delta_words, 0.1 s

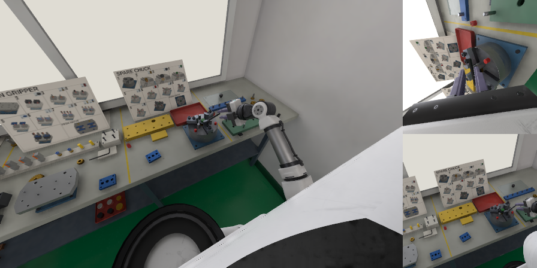R 100 442 523, -58 57 58, 37 82 -43, 21. Base. Head -26 49. Camera 1455, 0 75 66, 100 0 0

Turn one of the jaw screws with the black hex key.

R left 6 up 6 near 6 tipnear 5 tipright 5 B500500500
